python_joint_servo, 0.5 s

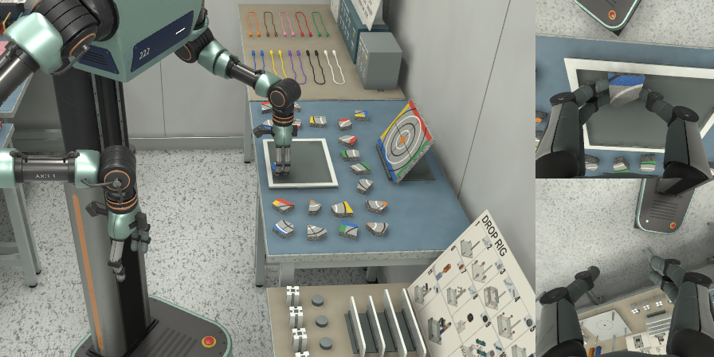R joints -39 53 137 40 -84 -65, 235 -321 164, 0 2 -100, -19 98 2, 70, tips 0 -44 146, 12 43 147, -12 43 147. L joints -26 21 109 19 -82 -51, 277 322 30, 0 -1 -100, -54 84 -1, 38, tips 0 28 145, 12 -28 147, -12 -27 146. Torso joints 929. Base. Camera 915 -1096 1111, -35 73 -59, 89 45 4
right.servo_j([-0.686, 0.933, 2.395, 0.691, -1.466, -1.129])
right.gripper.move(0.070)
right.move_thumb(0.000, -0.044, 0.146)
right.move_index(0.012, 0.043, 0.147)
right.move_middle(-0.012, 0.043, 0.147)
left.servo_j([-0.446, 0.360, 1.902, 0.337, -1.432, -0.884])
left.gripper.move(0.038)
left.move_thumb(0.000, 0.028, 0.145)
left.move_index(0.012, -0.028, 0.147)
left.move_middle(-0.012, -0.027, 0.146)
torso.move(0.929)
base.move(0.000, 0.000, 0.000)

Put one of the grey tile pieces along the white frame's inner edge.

right.gripper.move(0.071)
left.servo_j([-0.451, 0.376, 1.939, 0.348, -1.460, -0.866])
left.gripper.move(0.049)
left.move_thumb(0.000, 0.035, 0.146)
left.move_index(0.012, -0.034, 0.147)
left.move_middle(-0.012, -0.034, 0.146)
